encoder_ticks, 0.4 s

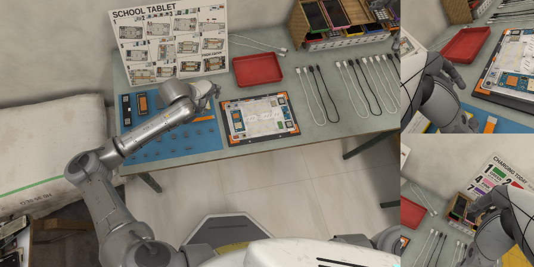R joints 82 81 -42 96 -95 92 -146, 592 -324 465, 0 0 -100, 100 0 0, 104, tips 9 -10 133, 25 112 135, 7 113 135, -11 113 131. L joints 43 44 -52 109 56 -54 31, 624 71 54, -13 -25 -96, -78 62 -6, 34, tips 14 -16 125, 16 -86 126, 7 -47 80, -11 -43 71. Torso joints 732. Base. Camera 159 132 956, 36 -1 -93, -6 -100 -1
2984,2970,1576,3141,963,3091,392,104,9,-10,133,25,112,135,7,113,135,-11,113,131,2536,2545,1459,3293,2684,1434,2396,34,14,-16,125,16,-86,126,7,-47,80,-11,-43,71,732,0,0,2048

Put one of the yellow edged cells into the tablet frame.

2984,2970,1575,3140,963,3091,392,104,9,-10,133,25,112,135,7,113,135,-11,113,131,2476,2544,1497,3322,2506,1365,2600,34,13,-16,124,16,-86,126,7,-47,80,-11,-43,70,732,0,0,2048
